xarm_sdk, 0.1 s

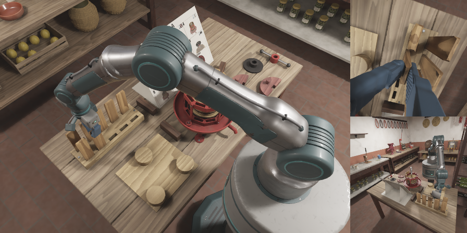R 668 221 156, 0 0 -100, 100 -6 0, 11. Base. Camera 98 430 1029, 35 -43 -83, -79 -62 -1
arm.set_servo_cartesian([667.7, 220.5, 155.7, 180.0, -0.1, 86.8])
arm.set_gripper_position(103)
base.move(0.0, 0.0, 0.0)

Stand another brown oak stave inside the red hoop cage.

arm.set_servo_cartesian([667.7, 219.8, 169.5, 179.9, 0.3, 86.9])
arm.set_gripper_position(0)
